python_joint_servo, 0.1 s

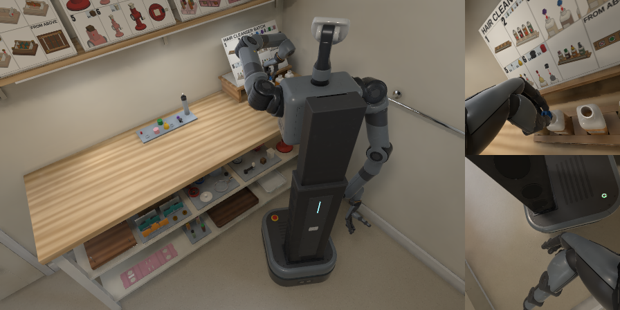R joints -22 20 -51 46 29 -41 -19, -119 -299 467, -80 -39 -46, 23 52 -82, 96, tips 17 -13 122, 29 106 123, 6 107 125, -18 107 121. L joints 104 31 -105 64 -98 82 -72, 653 64 1033, 0 0 -100, -59 -81 0, 6, tips 16 -33 123, 24 -56 124, 6 -56 125, -14 -43 56. Torso joints 706. Base. Camera -859 382 1896, 71 -2 -70, -10 -99 -8
right.servo_j([-0.384, 0.353, -0.885, 0.799, 0.508, -0.713, -0.334])
right.gripper.move(0.096)
right.move_thumb(0.017, -0.013, 0.122)
right.move_index(0.029, 0.106, 0.123)
right.move_middle(0.006, 0.107, 0.125)
right.move_ring(-0.018, 0.107, 0.121)
left.servo_j([1.816, 0.543, -1.825, 1.122, -1.706, 1.439, -1.261])
left.gripper.move(0.006)
left.move_thumb(0.016, -0.033, 0.123)
left.move_index(0.024, -0.056, 0.124)
left.move_middle(0.006, -0.056, 0.125)
left.move_ring(-0.014, -0.043, 0.056)
torso.move(0.706)
base.move(0.000, 0.000, 0.000)

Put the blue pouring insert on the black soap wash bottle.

left.servo_j([1.820, 0.529, -1.839, 1.123, -1.723, 1.446, -1.248])
left.gripper.move(0.000)
left.move_thumb(0.017, -0.041, 0.121)
left.move_index(0.024, -0.052, 0.123)
left.move_middle(0.006, -0.051, 0.123)
left.move_ring(-0.013, -0.043, 0.056)
